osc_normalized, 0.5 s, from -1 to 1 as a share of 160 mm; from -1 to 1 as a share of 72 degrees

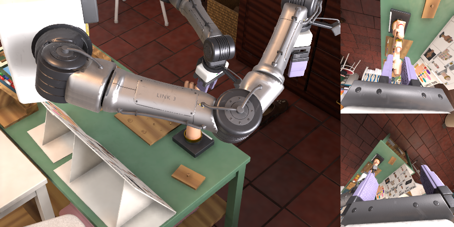R 590 -122 560, 0 0 -100, 0 -100 0, 94. L 428 104 302, -15 21 -97, -82 -58 0, 21. Camera 157 -1083 1350, 9 71 -69, 99 -14 -2

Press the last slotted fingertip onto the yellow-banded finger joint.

[0.000, 0.000, 0.000, 0.000, 0.000, 0.000, -1.00, 0.005, -0.007, -0.119, 0.000, 0.002, -0.004, 1.00]
